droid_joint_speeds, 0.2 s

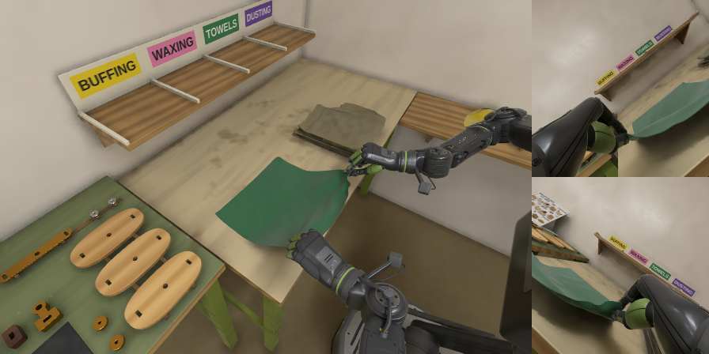R joints 43 58 -71 132 -16 -52 83, 473 -125 108, 59 24 -77, 74 22 64, 0, tips 15 39 126, 17 51 125, 6 45 63, -10 43 56, -22 42 51. L joints 63 64 -97 137 -22 -65 97, 461 173 110, 63 -11 -77, -76 13 -64, 0, tips 14 -37 125, 17 -49 125, 6 -45 63, -10 -43 56, -22 -42 51. Torso joints 380. Base. Camera 333 451 664, 42 -54 -73, -79 -62 0

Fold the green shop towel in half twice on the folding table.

[0.63, -0.10, 0.17, 0.12, 1.22, -0.43, -0.44, 1.00, 0.000, 0.000, 0.000, 0.000, 0.000, 0.000, 0.000, 0.000, 0.000, 0.000, 0.000, 0.000, 0.000, 0.000, 0.000, 0.65, 0.14, 0.32, 0.00, 1.39, 0.30, -0.57, 1.00, 0.000, 0.000, 0.000, 0.000, 0.000, 0.000, 0.000, 0.000, 0.000, 0.000, 0.000, 0.000, 0.000, 0.000, 0.000, 0.000, 0.000, 0.000, 0.00]
